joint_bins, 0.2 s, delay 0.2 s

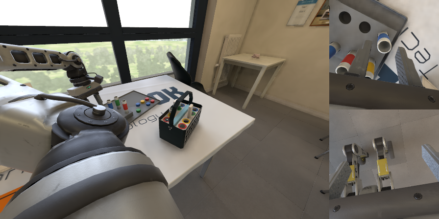R joints 107 49 -70 112 -65 115 -109, 351 -198 1047, 0 0 -100, 0 -100 0, 110. L joints 63 146 -86 100 -59 77 -104, 42 596 892, 11 -14 -98, -81 -59 0, 38. Torso joints 302. Base. Head 58 36. Camera 86 74 1191, 43 69 -59, 85 -53 0

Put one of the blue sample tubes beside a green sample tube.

128 128 128 128 128 128 128 255 129 126 121 131 124 120 131 87 128 128 128 128 128 128
